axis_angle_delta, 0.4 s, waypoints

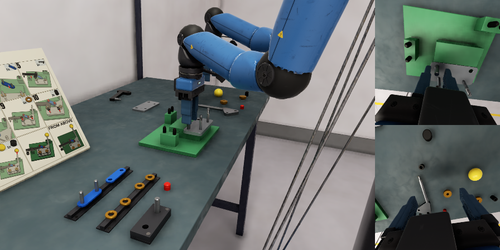R 508 -400 121, 0 0 -100, 0 -100 0, 94. L 428 -18 77, 0 0 -100, 0 -100 0, 30. Base. Camera 99 723 379, 38 -85 -37, -91 -42 3

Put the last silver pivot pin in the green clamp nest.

right position: 0.0 0.0 0.0
left position: -0.8 1.8 4.0; rotation: 0.50 0.86 0.13 0.1
base: 0.0 0.0 0.0
